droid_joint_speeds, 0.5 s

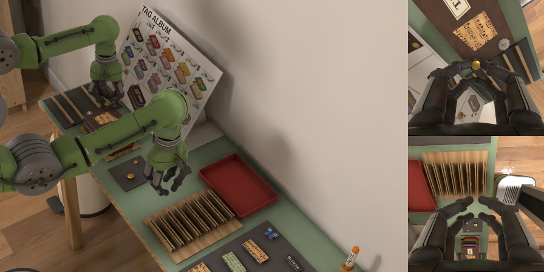R joints 1 -27 87 42 135 127 -50, 476 -204 161, 0 0 -100, -100 -7 0, 7, tips 19 -12 146, 18 12 147, -18 12 147, -18 -12 147. L joints 5 -8 70 26 34 -107 -5, 526 239 76, 0 0 -100, -84 55 0, 12, tips 18 13 146, 18 -15 146, -18 -5 146, -18 5 146. Torso joints 786. Base. Camera -12 -1001 1239, 43 58 -70, 84 -53 8

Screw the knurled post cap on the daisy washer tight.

[-0.06, 0.03, -0.03, -0.01, 0.01, 0.01, 0.06, 0.94, 0.000, 0.000, 0.000, 0.000, 0.000, 0.000, 0.000, 0.000, 0.000, 0.000, 0.000, 0.000, -0.08, 0.09, -0.23, 0.21, 0.05, -0.10, -1.98, 1.00, 0.000, 0.000, 0.000, 0.000, 0.000, 0.000, 0.000, 0.000, 0.000, 0.000, 0.000, 0.000, 0.000, 0.000, 0.000, 0.000]
